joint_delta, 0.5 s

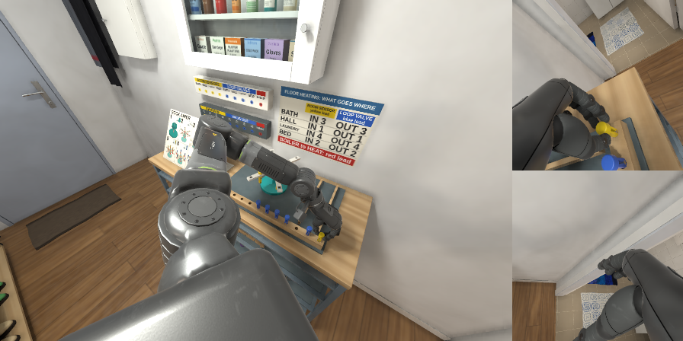R joints 125 23 -74 55 -100 102 -148, 541 -176 609, -1 0 -100, 100 0 -1, 96, tips 15 -12 123, 21 106 124, 4 106 125, -13 107 122, -28 104 102. L joints 76 77 -102 120 78 -32 -6, 366 258 84, 0 0 -100, -64 76 0, 12, tips 14 -31 125, 24 -58 127, 6 -59 126, -10 -40 66, -22 -39 59. Torso joints 397. Base. Head 65 40. Camera 28 78 638, 32 69 -65, 90 -43 0

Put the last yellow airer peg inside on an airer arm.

R500501500502500500501500 L542529537530551435490488t502486496i498507497m500505498r500500497l501500497 B500500500
